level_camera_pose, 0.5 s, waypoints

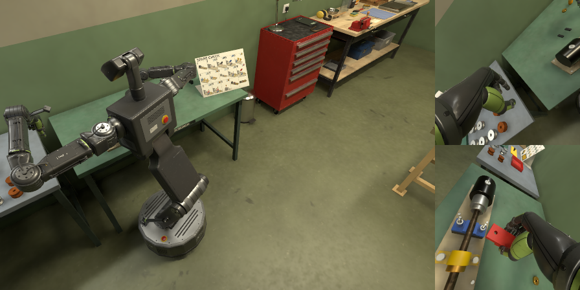R -556 992 1362, 2 100 -5, -92 0 -38, 34, tips 15 23 124, 21 72 125, 4 72 125, -12 72 122, -28 68 109. L -857 824 906, 0 100 0, 49 0 -87, 13, tips 15 -27 124, 15 -67 125, 6 -43 74, -10 -40 66, -21 -39 59. Base. Camera 1980, 0 71 71, 100 0 0
R361748590502600495408500462034t500500500i500500500m500500500r500500500l500500500 L286706477500600500549500413013t500500500i500500500m500500500r500500500l500500500 B500500500

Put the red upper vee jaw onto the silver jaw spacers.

R366750568504600495422500438019t501529490i499483496m500490497r500495499 Ll501500499
